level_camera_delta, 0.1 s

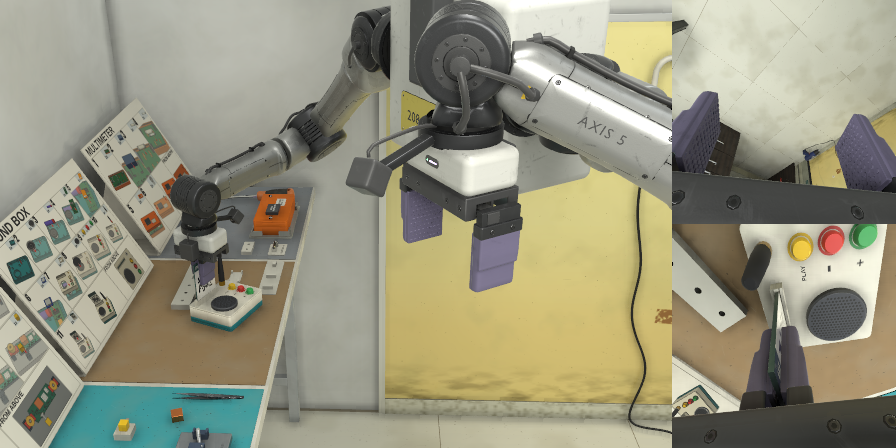R -282 758 1387, 0 100 1, 89 0 -46, 2. L 98 316 619, 0 100 0, -46 0 89, 94. Base. Camera 847, -1 42 91, 100 2 0

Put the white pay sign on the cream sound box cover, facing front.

R500502500500500500515 L500500500 B500500500
